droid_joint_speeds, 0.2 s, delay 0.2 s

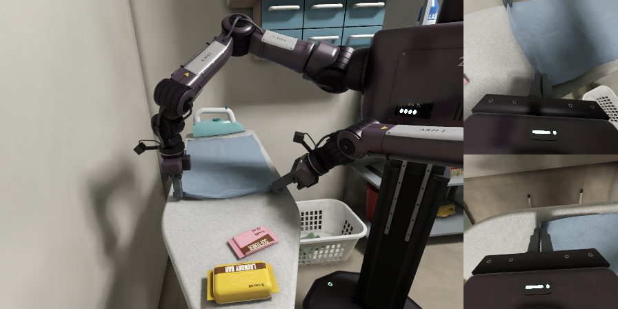R joints -39 120 8 89 -56 23 153, 442 -522 904, 0 0 -100, -71 -71 0, 4. L joints 77 -12 -107 104 -29 -43 -73, 247 -309 909, 23 -73 -65, -96 -29 0, 3. Torso joints 719. Camera 783 -11 1269, -69 -60 -39, -64 77 -4

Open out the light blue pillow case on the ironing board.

[-0.03, 0.31, 0.27, -0.06, -0.16, 0.24, 0.19, 0.96, 0.18, 0.37, 0.33, 0.33, -0.33, 0.10, 0.20, 0.96, 0.000]
